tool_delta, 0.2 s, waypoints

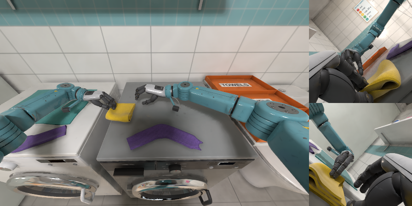R -70 330 414, -67 73 12, -72 -68 13, 27, tips 15 26 124, 21 67 126, 4 67 125. L -217 360 392, 65 76 -2, -76 65 3, 5, tips 15 -33 125, 22 -52 126, 7 -53 127. Base. Head 0 40. Camera 394, 0 65 76, 100 0 0

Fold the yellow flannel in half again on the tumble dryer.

R501498492501499500501t500500500i500501500m500500500 L500500500500500500495t504462482i496525487m497514492 B500500500 E501500
